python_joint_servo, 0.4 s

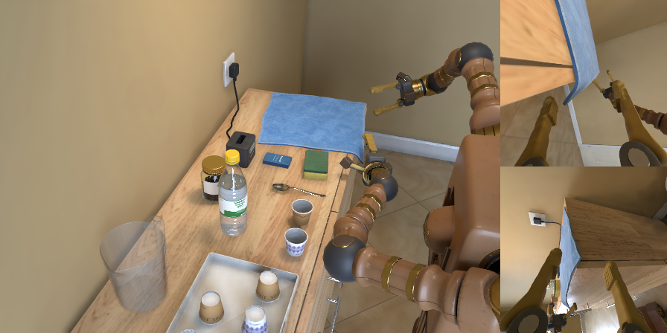R joints 150 68 -55 63 69 -84 -40, 340 -695 2, 88 38 -30, -31 -4 -95, 70. L joints 72 -17 81 85 -3 33 -12, 333 -372 -2, 30 -93 -21, 3 -21 98, 90. Torso joints 208. Camera 297 794 789, 25 -76 -60, -95 -32 0
right.servo_j([2.617, 1.189, -0.963, 1.098, 1.198, -1.474, -0.698])
right.gripper.move(0.070)
left.servo_j([1.253, -0.298, 1.415, 1.491, -0.052, 0.577, -0.217])
left.gripper.move(0.090)
torso.move(0.208)

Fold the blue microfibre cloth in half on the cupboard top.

right.servo_j([2.588, 1.174, -0.862, 1.118, 1.179, -1.400, -0.683])
left.servo_j([1.254, -0.301, 1.415, 1.486, -0.050, 0.573, -0.216])
left.gripper.move(0.081)
